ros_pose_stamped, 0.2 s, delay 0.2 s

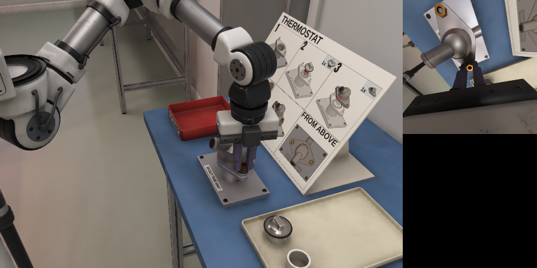R 602 -249 85, 1 0 -100, 92 -40 1, 14. Camera 231 -688 568, 42 69 -58, 86 -52 0
pose: {position: {x: 0.6016, y: -0.2488, z: 0.0853}, orientation: {x: 0.836, y: 0.549, z: 0.005, w: 0.001}}
gripper: {position: 0.0145}

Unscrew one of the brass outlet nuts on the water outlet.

pose: {position: {x: 0.6016, y: -0.2488, z: 0.0863}, orientation: {x: 0.825, y: 0.565, z: 0.004, w: 0.002}}
gripper: {position: 0.0096}
